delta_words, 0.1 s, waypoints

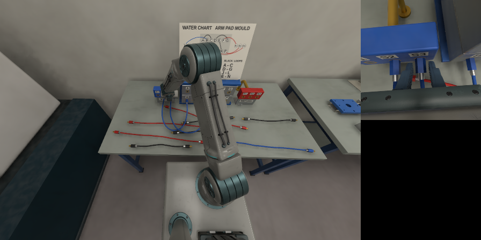R -69 632 650, 1 82 58, 100 0 -3, 30. Base. Head 0 55. Camera 1538, 0 82 57, 100 0 0

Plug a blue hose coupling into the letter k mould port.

R right 1 up 31 near 22 tipnear 1 ccw 1 open 6 B500500500 E500496
